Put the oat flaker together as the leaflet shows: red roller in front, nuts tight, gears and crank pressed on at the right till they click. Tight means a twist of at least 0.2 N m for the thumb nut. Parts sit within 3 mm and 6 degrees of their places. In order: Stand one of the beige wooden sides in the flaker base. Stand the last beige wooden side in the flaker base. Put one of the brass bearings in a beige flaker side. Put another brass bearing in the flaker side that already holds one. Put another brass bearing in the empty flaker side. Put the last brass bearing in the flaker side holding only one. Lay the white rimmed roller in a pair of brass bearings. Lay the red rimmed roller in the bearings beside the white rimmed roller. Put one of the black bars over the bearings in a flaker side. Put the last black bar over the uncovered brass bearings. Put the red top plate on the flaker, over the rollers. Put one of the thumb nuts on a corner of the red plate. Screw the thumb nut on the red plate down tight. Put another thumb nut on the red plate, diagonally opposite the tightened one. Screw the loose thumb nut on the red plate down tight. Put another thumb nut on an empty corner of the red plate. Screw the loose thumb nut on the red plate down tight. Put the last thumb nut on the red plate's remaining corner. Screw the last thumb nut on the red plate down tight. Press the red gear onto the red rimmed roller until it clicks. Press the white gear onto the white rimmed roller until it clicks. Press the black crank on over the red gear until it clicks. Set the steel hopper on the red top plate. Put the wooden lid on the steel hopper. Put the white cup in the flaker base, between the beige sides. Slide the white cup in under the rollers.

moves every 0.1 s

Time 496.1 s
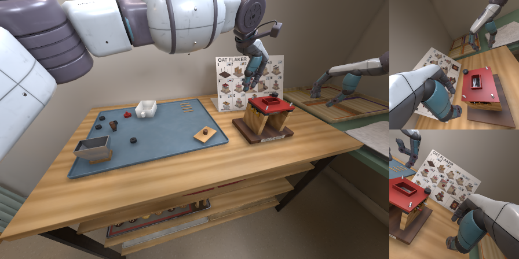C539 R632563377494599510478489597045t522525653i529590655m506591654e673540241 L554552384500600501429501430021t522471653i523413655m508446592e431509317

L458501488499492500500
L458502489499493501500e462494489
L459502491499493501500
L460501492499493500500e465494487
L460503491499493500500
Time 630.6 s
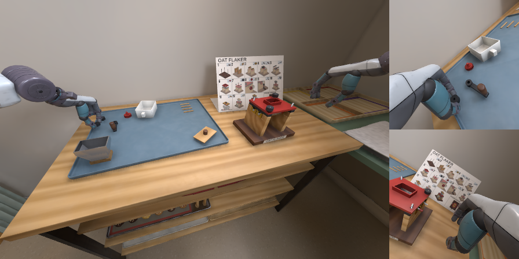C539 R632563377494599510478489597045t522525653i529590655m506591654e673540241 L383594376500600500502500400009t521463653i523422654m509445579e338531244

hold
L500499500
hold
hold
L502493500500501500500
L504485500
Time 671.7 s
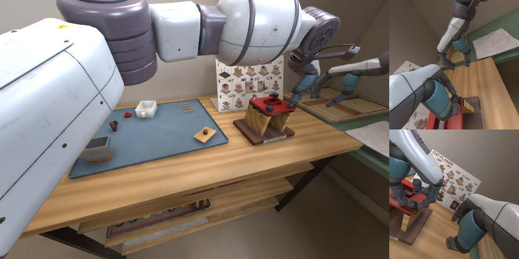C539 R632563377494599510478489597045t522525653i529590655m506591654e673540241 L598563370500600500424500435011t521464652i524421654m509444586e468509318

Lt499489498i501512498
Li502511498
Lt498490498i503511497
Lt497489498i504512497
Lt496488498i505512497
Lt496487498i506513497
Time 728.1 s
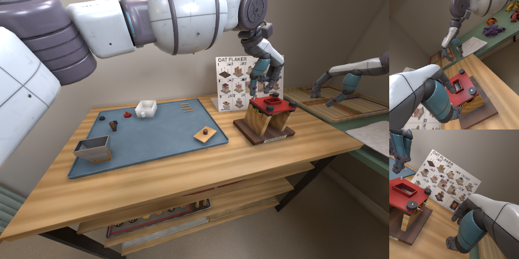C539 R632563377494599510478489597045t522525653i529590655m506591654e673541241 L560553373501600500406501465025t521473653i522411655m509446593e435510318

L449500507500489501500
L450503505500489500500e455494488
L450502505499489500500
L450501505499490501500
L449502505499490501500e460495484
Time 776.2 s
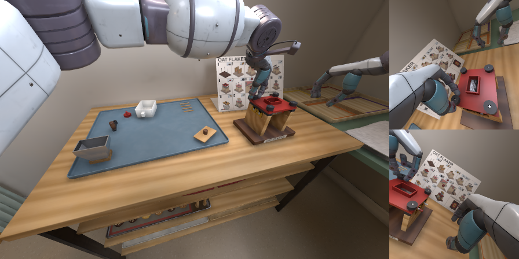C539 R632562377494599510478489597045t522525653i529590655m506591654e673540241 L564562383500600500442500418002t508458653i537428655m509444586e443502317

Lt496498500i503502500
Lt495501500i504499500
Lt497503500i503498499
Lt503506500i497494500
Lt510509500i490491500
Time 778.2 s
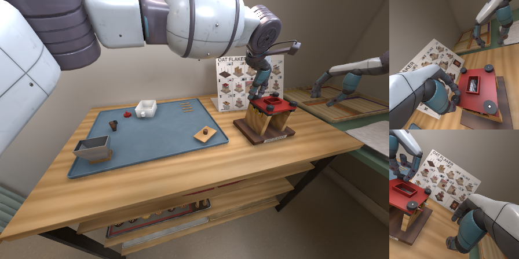C539 R632562377494599510478489597045t522525653i529590655m506591654e673540241 L564562383500600500442500418001t508457654i537428656m509444586e443502317

Lt495500499i503500499
Li504498499
Lt500504500i500496500
Lt507508500i493492500
L500500500t514510500i487491500
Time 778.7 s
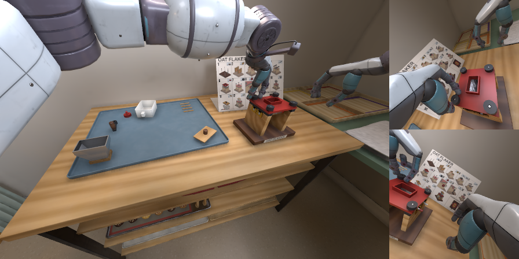C539 R632562377494599510478489597045t522525653i529590655m506591654e673540241 L564562383500600500442500418003t504459653i540426655m509444586e442503317

Lt516508500i486493500
Lt511502500i490499500
Lt505495499i495506499
Lt502489498i499511498
Lt499489498i501511498
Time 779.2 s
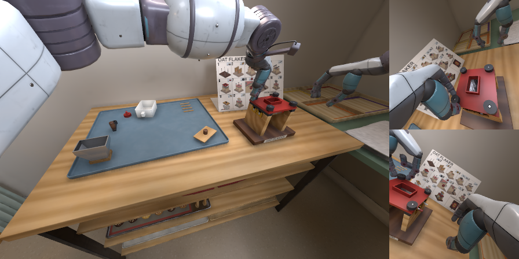C539 R632562377494599510478489597045t522525653i529590655m506591654e673540241 L564562383500600500442500418010t521464653i523422655m509444586e443503317

Li502510498
Lt498490499i503510498
Lt497490498i505510497
Lt496489498i506511497
Lt495488498i506512497
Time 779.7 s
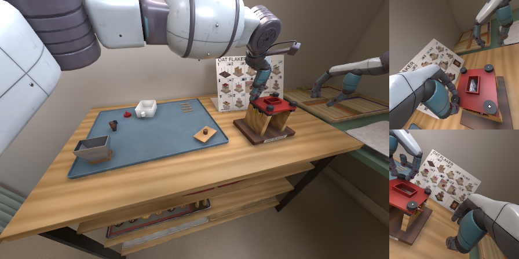C539 R632562377494599510478489597045t522525653i529590655m506591654e673540241 L564562383500600500442500418009t516463653i530423655m509444586e443503317

Lt495486498i504512497
Lt497486498i503513497
Lt499486499i502513498
Lt496495500i503505500
Lt496498500i503501500
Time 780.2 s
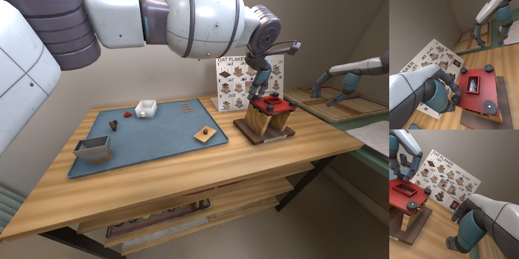C539 R632562377494599510478489597045t522525653i529590655m506591654e673540241 L564562383500600500442500418000t506456654i538429656m509444586e443503317

Lt495501499i504499499
Lt499503500i502497499
Lt504507500i496493500
Lt512509500i489491500
Lt516509500i485492500
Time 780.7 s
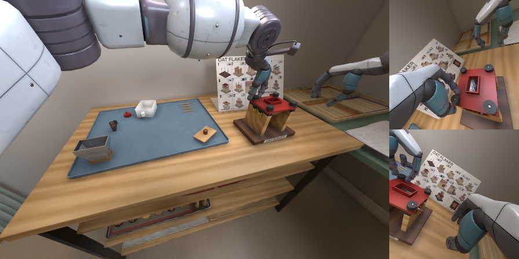C539 R632562377494599510478489597045t522525653i529590655m506591654e673540241 L564562383500600500442500418011t511463653i533421655m509444586e443503317

Lt513504500i488497500
Lt508498499i494503499
Lt503491499i498509499
Lt501489498i500511498
Lt499490498i501510498
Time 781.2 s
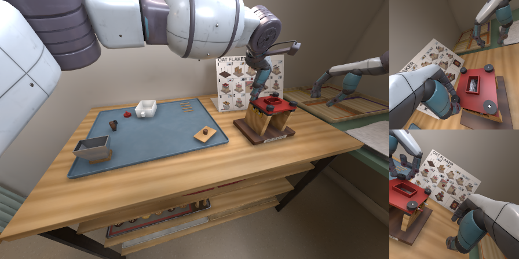C539 R632562377494599510478489597045t522525653i529590655m506591654e673540241 L564562383500600500442500418010t521464653i524422655m509444586e443503317

Lt498490498i502510498
Lt497490498i504510498
Lt496489498i505510498
Lt495488498i506511497
Lt495487498i506512497
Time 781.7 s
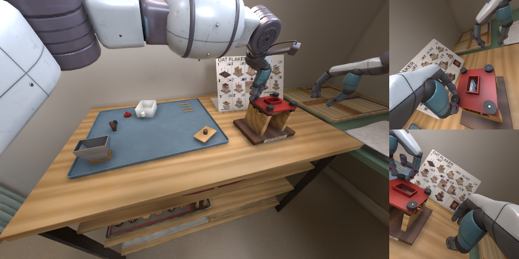C539 R632562377494599510478489597045t522525653i529590655m506591654e673540241 L564562383500600500442500418008t515462653i530424655m509444586e443503317

Lt496486498i505513497
Lt498486498i503513497
Lt500487499
Lt496497500i502503500
Lt495500500i504500500
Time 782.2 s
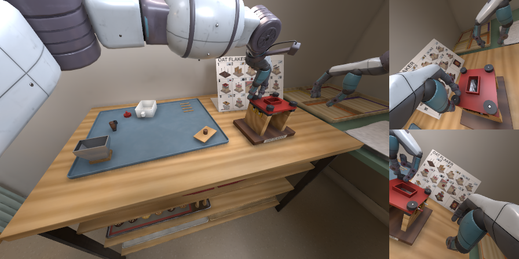C539 R632562377494599510478489597045t522525653i529590655m506591654e673540241 L564562383500600500442500418000t505456653i539429655m509444586e443503317

Lt496502500i503498500
Lt502505500i499495500
Lt509509500i492492500
Lt515509500i486491500
Lt514507500i486494500
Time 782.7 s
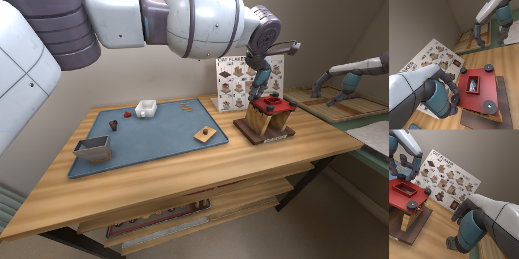C539 R632562377494599510478489597045t522525653i529590655m506591654e673540241 L564562383500600500442500418013t515465654i530419655m509444586e443503317

Lt509500499i491500499
Lt505494499i497507499
Lt503489498i500511498
Lt500490498i501511498
Lt499490498i502510498
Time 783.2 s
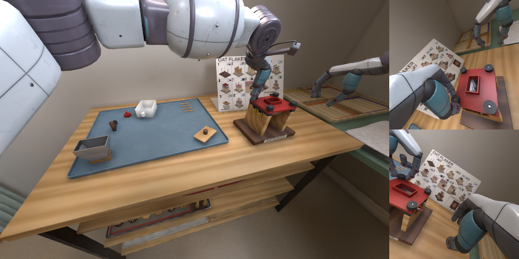C539 R632562377494599510478489597045t522525653i529590655m506591654e673540241 L564562383500600500442500418010t520463653i524422655m509444586e443503317

Lt498490498i503510498
Lt497490498i505510497
Lt495488498i505511497
Lt495487498i506512497
Lt496486498i505512497
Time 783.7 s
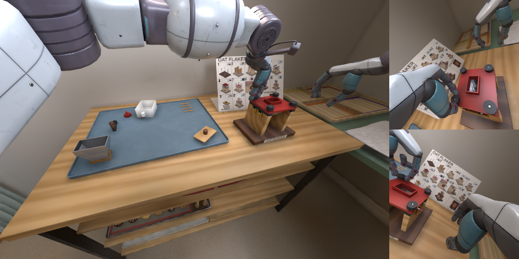C539 R632562377494599510478489597045t522525653i529590655m506591654e673540241 L564562383500600500442500418007t513461653i532425655m509444586e443503317

Lt497486499i503513498
Lt499486499i501512498
Lt496496500i502504500
Lt496499499i504501499
Lt496501499i504499499
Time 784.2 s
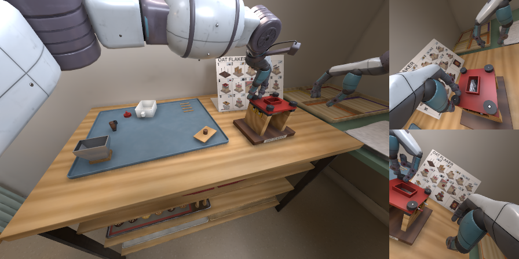C539 R632562377494599510478489597045t522525653i529590655m506591654e673540241 L564562383500600500442500418000t504456653i539429655m509444586e442503317

L500501500t499504500i501497500
Lt506508500i495492500
Lt513509500i488491500
Lt516508500i485493500
Lt512503500i489498500
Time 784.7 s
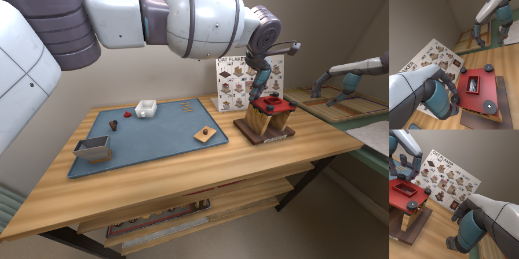C539 R632562377494599510478489597045t522525653i529590655m506591654e673540241 L564562383500600500442500418015t518466653i527419655m509444586e443503317

Lt506496499i494504499
Lt503490498i499510498
Lt502489498i501511498
Lt499490498i502510498
Lt498490499i503510498
Lt497490498i504510497
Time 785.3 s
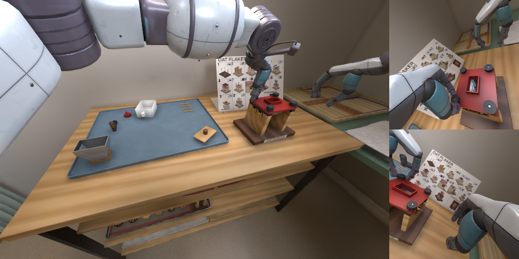C539 R632562377494599510478489597045t522525653i529590655m506591654e673540241 L564562383500600500442500418010t520463653i525422655m509444586e443503317

Lt495489498i505511497
Lt495488498i506511497
Lt495487498i505512497
Lt497486499i504513498
Lt499486499i502513498
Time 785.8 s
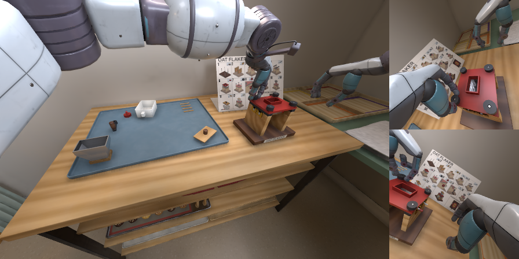C539 R632562377494599510478489597045t522525653i529590655m506591654e673540241 L564562383500600500442500418004t510459653i535426655m509444586e443503317

Lt500487498
Lt496498499i503502499
Lt495501499i504499499
Lt497502500i503497499
Lt503506500i498494500
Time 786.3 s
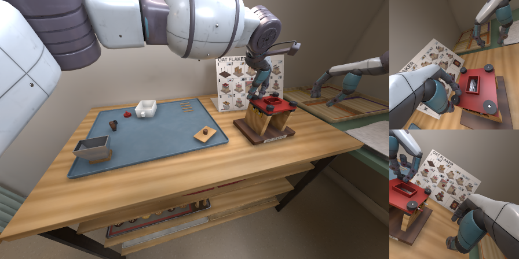C539 R632562377494599510478489597045t522525653i529590655m506591654e673540241 L564562383500600500442500418001t503457653i541428655m509444586e442503317

Lt510509500i490491500
Lt515509500i485492500
Lt514505500i487496500
Lt509499500i493502500
Lt504492499i497508499
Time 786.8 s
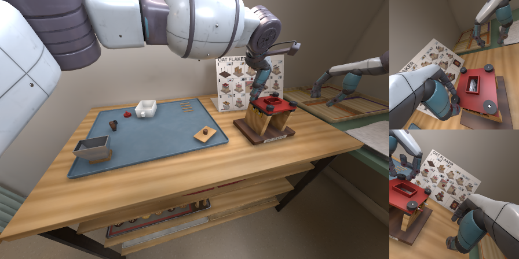C539 R632562377494599510478489597045t522525653i529590655m506591654e673540241 L564562383500600500442500418014t520466653i525419655m509444586e443503317

Lt502489498i500511498
Lt499490498i501510498
Li502510498
Lt498490498i504510498
Lt496489498i505510497
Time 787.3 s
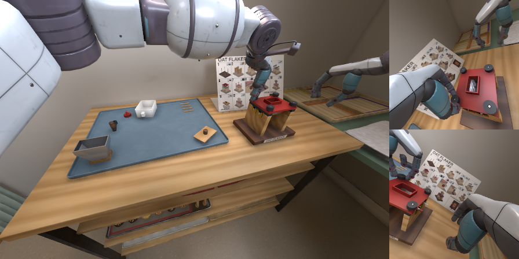C539 R632562377494599510478489597045t522525653i529590655m506591654e673540241 L564562383500600500442500418010t520463653i525422655m509444586e443503317

Lt495488498i506511497
Lt495487498i506512497
Lt496486498i505513497
Lt498486499i503513498
Lt499486499i500512498
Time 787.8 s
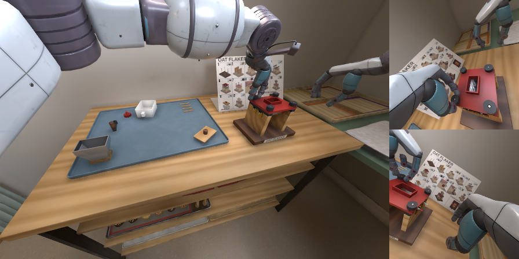C539 R632562377494599510478489597045t522525653i529590655m506591654e673540241 L564562383500600500442500418003t509459653i536427655m509444586e443503317

Lt496496500i502503500
Lt495499499i503500499
Lt496501499i504499499
Lt500504499i500496499
Lt507508500i493492500
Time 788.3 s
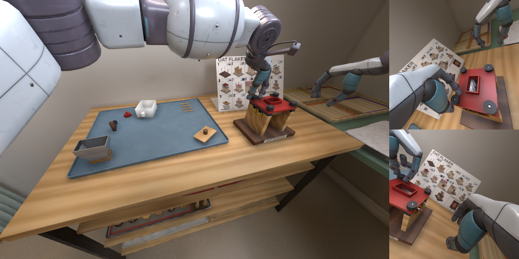C539 R632562377494599510478489597045t522525653i529590655m506591654e673540241 L564562383500600500442500418002t503458653i541428655m509444586e443503317

Lt514509500i487491500
Lt516507500i486493500
Lt511502500i490499500
Lt506495499i496506499
Lt502490499i499511499
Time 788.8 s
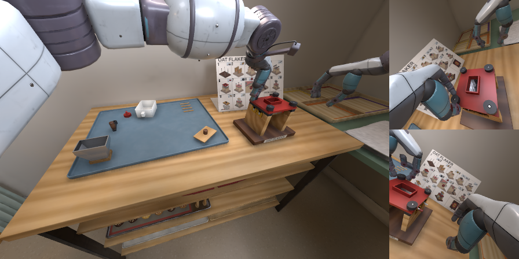C539 R632562377494599510478489597045t522525653i529590655m506591654e673540241 L564562383500600500442500418013t521465653i524420655m509444586e443503317

Lt500489498i501511498
Lt499490498
Lt498490498i503510497
Lt497489498i504511497
Lt496488498i506511497
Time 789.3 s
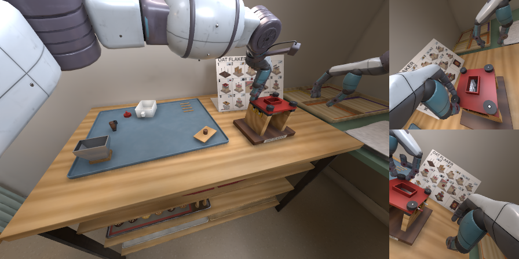C539 R632562377494599510478489597045t522525653i529590655m506591654e673540241 L564562383500600500442500418010t518464653i526422655m509444586e443503317

Lt495487498i506512497
Lt495486498i505513497
Lt497486498i503513497
Lt500486499i502513498
Lt497496500i503504500
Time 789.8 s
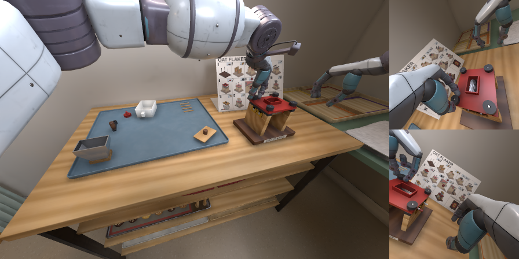C539 R632562377494599510478489597045t522525653i529590655m506591654e673540241 L564562383500600500442500418000t507457653i537429655m509444586e443503317

Lt497498500i504501500
Lt495501500i504499500
Lt498502500i502497500
Lt504507500i496493500
Lt512509500i489491500
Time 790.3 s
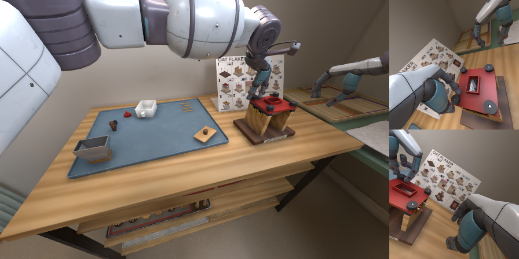C539 R632562377494599510478489597045t522525653i529590655m506591654e673540241 L564562383500600500442500418006t506460654i538424655m509444586e443503317

Lt516509500i485492500
Lt513504499i488497499
Lt508498499i494503499
Lt503491498i498509498
Lt501489498i500511498
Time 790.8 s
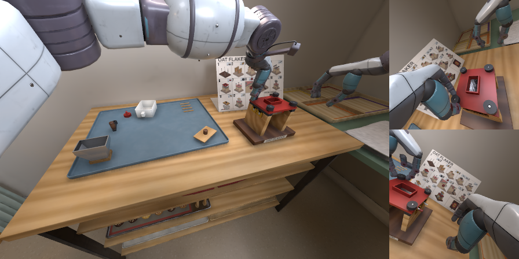C539 R632562377494599510478489597045t522525653i529590655m506591654e673540241 L564562383500600500442500418010t521464653i524422655m509444586e443503317

Lt499490498i501510498
Lt498491498i503509498
Lt497490499i504510498
Lt496489499i505510498
Lt495488499i505511498
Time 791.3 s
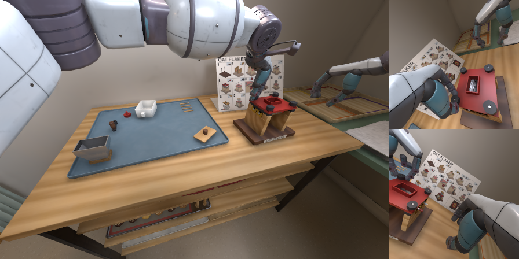C539 R632562377494599510478489597045t522525653i529590655m506591654e673540241 L564562383500600500442500418008t516462654i528423655m509444586e443503317

Lt496487498i505512497
Lt497487498i504512497
Lt499487498i503512497
Lt500487498i501512497
Lt496497500i503502500
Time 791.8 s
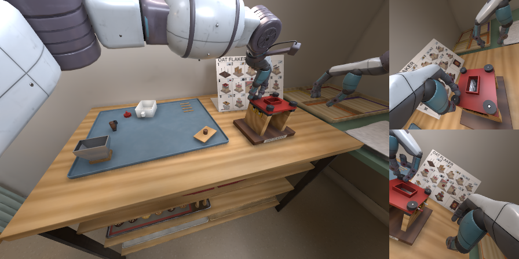C539 R632562377494599510478489597045t522525653i529590655m506591654e673540241 L564562383500600500442500418000t507457653i538429655m509444586e443503317

Lt494500500i504499500
Lt496502500
L500501500t501505500i499495500
Lt509508500i492492500
L500500500t515509500i486491500
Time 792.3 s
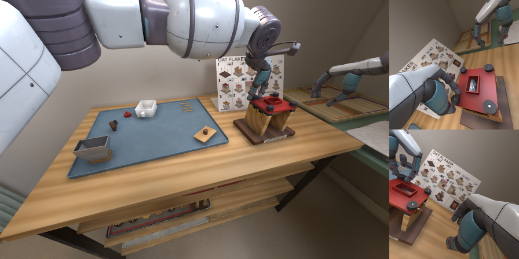C539 R632562377494599510478489597045t522525653i529590655m506591654e673540241 L564562383500600500442500418009t509462654i535423655m509444586e443503317

Lt515507500i486494500
Lt510501499i491500499
Lt505494499i497507499
Lt502489498i500511498
Lt499490498i501511498
Li502509498
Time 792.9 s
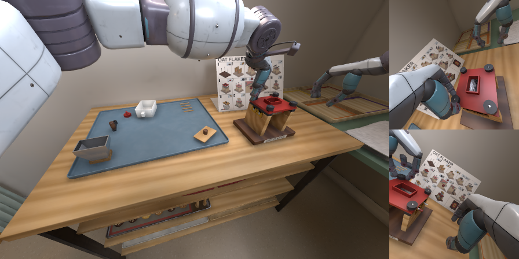C539 R632562377494599510478489597045t522525653i529590655m506591654e673540241 L564562383500600500442500418010t521463653i524422655m509444586e443503317

Lt497490498i503509498
Lt497490498i505510498
Lt495488498i505511497
Lt495487498i505512497
Lt496486498i505512497
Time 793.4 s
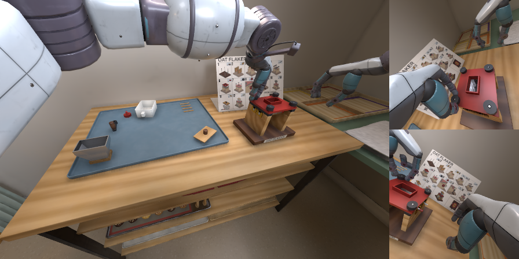C539 R632562377494599510478489597045t522525653i529590655m506591654e673540241 L564562383500600500442500418007t514462653i530424655m509444586e443503317

Lt497486499i504513498
Lt499486499i502513498
Lt497496500i503504500
Lt496499499i504501499
Lt496501499i504499499
